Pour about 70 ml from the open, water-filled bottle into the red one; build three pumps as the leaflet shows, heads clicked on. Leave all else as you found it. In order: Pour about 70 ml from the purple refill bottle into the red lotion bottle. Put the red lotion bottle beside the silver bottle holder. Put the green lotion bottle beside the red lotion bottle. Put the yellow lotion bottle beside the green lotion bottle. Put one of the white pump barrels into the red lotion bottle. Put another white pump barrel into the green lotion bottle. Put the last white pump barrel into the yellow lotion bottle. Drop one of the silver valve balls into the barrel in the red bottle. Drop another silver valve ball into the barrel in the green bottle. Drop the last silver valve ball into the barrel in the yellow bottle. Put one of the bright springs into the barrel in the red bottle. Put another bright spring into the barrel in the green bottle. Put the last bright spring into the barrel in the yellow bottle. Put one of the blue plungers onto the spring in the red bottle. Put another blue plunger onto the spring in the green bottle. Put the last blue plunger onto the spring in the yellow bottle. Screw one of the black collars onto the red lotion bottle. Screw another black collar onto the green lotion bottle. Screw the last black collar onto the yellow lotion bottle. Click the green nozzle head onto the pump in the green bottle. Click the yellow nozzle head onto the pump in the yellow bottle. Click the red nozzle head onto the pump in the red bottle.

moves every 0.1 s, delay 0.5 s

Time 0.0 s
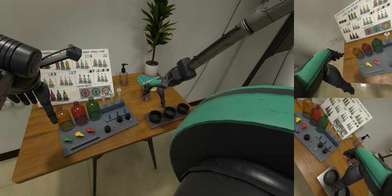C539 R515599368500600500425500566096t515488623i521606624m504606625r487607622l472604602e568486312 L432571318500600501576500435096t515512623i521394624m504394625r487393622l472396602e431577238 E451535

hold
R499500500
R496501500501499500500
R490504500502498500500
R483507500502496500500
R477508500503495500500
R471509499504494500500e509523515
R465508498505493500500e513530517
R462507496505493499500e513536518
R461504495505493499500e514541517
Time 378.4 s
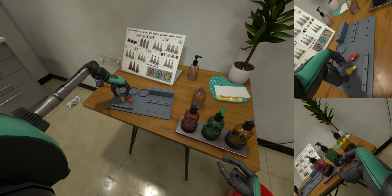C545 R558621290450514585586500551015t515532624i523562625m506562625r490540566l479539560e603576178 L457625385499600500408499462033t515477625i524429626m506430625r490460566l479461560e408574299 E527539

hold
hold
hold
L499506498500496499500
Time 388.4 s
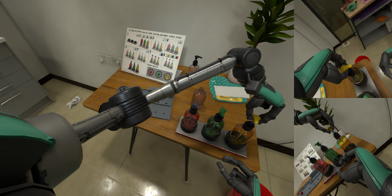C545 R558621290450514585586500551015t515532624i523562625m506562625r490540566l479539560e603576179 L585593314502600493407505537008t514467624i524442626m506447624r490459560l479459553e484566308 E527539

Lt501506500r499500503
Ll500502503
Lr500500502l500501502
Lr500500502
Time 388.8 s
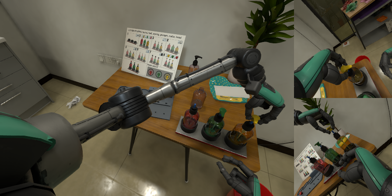C545 R558621290450514585586500551015t515532624i523562625m506562625r490540566l479539560e603576178 L585593314502600493407505537013t514469624i524439626m506443624r490459560l479459553e484566308 E527539

L500497500l500500501
L500491500r500501501
L500487499r500501501
L500485499
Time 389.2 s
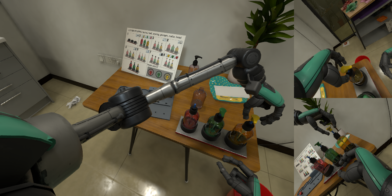C545 R558621290450514585586500551015t515532624i523562625m506562625r490540566l479539560e603576178 L585593314502600493407505537033t515477624i524429626m506430625r490459563l479461558e484566308 E527539

L499487499502499499500r500500501
L499490498504499497500
L498495498505500497500
L499498498
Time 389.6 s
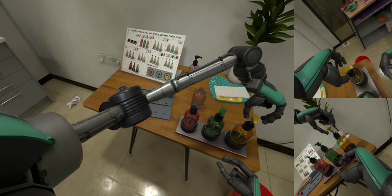C545 R558621290450514585586500551015t515532624i523562625m506562625r490540566l479539560e603576178 L585591314502600493407505536033t515478624i524429626m506430625r490459565l478461559e484566308 E527539

hold
hold
Lt500496500i500506500m500505500
hold
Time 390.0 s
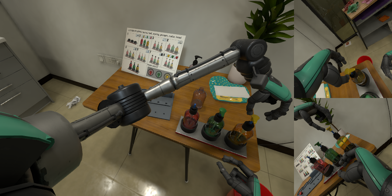C545 R558621290450514585586500551015t515532624i523562625m506562625r490540566l479539560e603576178 L585586314505600497407506536033t515478624i524429626m506430625r490460566l478461559e483565309 E527539

Lt500496500i500506500m500505500
Lt500497500i500506500m500505500
Lt500497500i500506500m500505500
Lt500497500i500507499m500505500
Lt500496500m500505500
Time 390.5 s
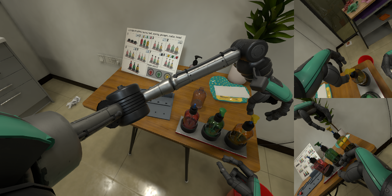C545 R558621290450514585586500551015t515532624i523562625m506562625r490540566l479539560e603576178 L584586314506600498407506536031t515477624i524431626m506431625r490460566l478461559e482565310 E527539

Lt500496500i500503500m500505500
Lt500496500
Lt500496500
Lt500496500
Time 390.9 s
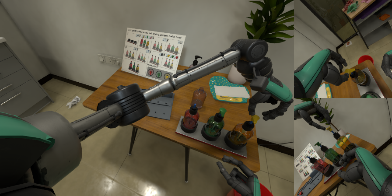C545 R558621290450514585586500551015t515532624i523562625m506562625r490540566l479539560e603576178 L584586314506600498407506536019t515472624i524439626m506438625r490460566l478461559e482565310 E527539

Lt500499500
Lt500496499i499503499m500502499r500500499
Lt500499500i499500500m501500500r500501500
Lt500498499i500501499m500501499r500500499
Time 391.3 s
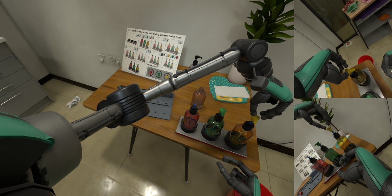C545 R558621290450514585586500551015t515532624i523562625m506562625r490540566l479539560e603576178 L584586314506600498407506536010t515468624i524444625m506443625r490460566l478461559e483565310 E527539

Lt500495499i500502499m500502499r500500498l501499499
Lt500500501i500499500m500499500r500500501l501500500
L499500501i500498501m500498501r500500501
L499501502l500500501
L498502502
L498503502
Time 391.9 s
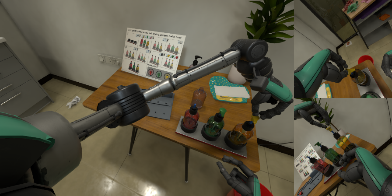C545 R558621290450514585586500551015t515532624i523562625m506562625r490540566l479539560e603576178 L584586314506600498407506536003t515463624i523445625m506445625r490460566l478461559e482565310 E527539

L498503502
L499503501
L500503499
L500504498
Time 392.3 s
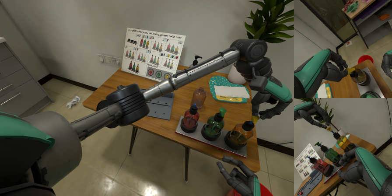C545 R558621290450514585586500551015t515532624i523562625m506562625r490540566l479539560e603576178 L584586314506600498407506536004t515463625i523444625m506444625r490460566l479461559e482565310 E527539

L500504498
hold
Lt500499499
hold
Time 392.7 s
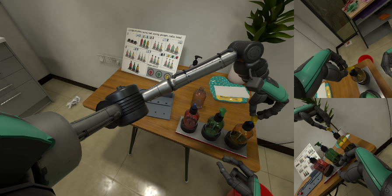C545 R558621290450514585586500551015t515532624i523562625m506562625r490540566l479539560e603576178 L584587315506600498407506536004t515463625i524444625m506444625r490460566l479461560e482566310 E527539

hold
hold
hold
hold
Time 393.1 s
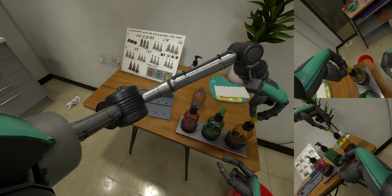C545 R558621290450514585586500551015t515532624i523562625m506562625r490540566l479539560e603576179 L584588314506600498407506536004t515463625i523444625m506444625r490460566l479461560e482566310 E527539

L499502499
L499502498t500500501i501500500
L499502498
L499502498
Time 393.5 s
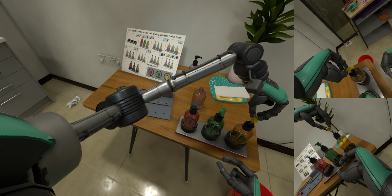C545 R558621290450514585586500551015t515532624i523562625m506562625r490540566l479539560e603576179 L584588314506600498407506536004t515463624i524444625m506444625r490460566l479461560e482566310 E527539

Lm501500501
hold
Li499499500
hold
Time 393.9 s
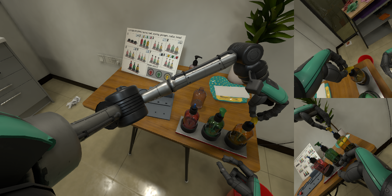C545 R558621290450514585586500551015t515532624i523562625m506562625r490540566l479539560e603576179 L583588314506600498407506536004t515463624i524444626m506444625r490460566l479461560e481567310 E527539

Lt499499499i499500500m500499500
hold
L499502499m499499500
L499502498
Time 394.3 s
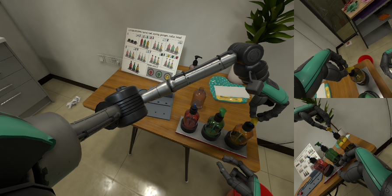C545 R558621290450514585586500551015t515532624i523562625m506562625r490540566l479539560e603576179 L583588314506600498407506536004t515463625i524444625m507444626r490460566l479461560e481567310 E527539

L499502497
Lt501500500i501501500
L499502499
hold
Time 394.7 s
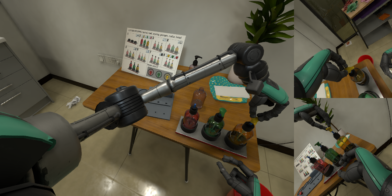C545 R558621290450514585586500551015t515532624i523562625m506562625r490540566l479539560e603576179 L583588314506600498407506536004t515462624i523443626m507444625r490460566l479461560e481567310 E527539

hold
L500503500
L500504501t501500500i499500499
L501505501
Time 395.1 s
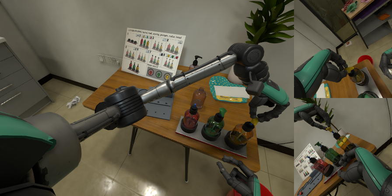C545 R558621290450514585586500551015t515532624i523562625m506562625r490540566l479539560e603576179 L583588313506600498407506536004t514462624i524444626m506444625r490460566l479461560e481567310 E527539

L501506502t502500501m501500501
hold
Lt501498499m500501500
Lt501493498i500502500m500502499r500500498l500500498
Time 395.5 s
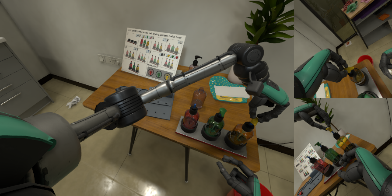C545 R558621290450514585586500551015t515532624i523562625m506562625r490540566l479539560e603576179 L583588313506600498407506536004t514462624i524444626m506444625r490460566l479461560e481567310 E527539

Lt501495498r500500497
Lr500500497l501500497
Lr500500497
Lt501498500m500499501r500500497l501499498
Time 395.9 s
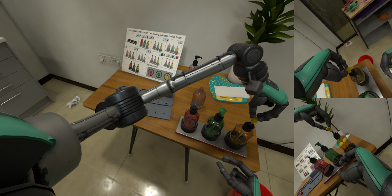C545 R558621290450514585586500551015t515532624i523562625m506562625r490540566l479539560e603576179 L583588314506600498407506536004t515463625i523444625m507444625r490460566l479461560e481567310 E527539

Lr500499498l500499498
L500506500i499501500
L500508500t501499500
L500509500t501500500m500498501r500500501l500500501
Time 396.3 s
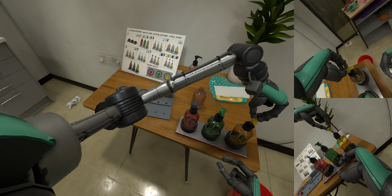C545 R558621290450514585586500551015t515532624i523562625m506562625r490540566l479539560e603576179 L583589313506600498407506536000t515460623i524444625m506446624r490460563l479461557e481567310 E527539

L499508500t500501500i500500499
L499508500r500500502l500501502
L500508500t500501500m500497502
Lt500499500i500501500m500498502r500500502
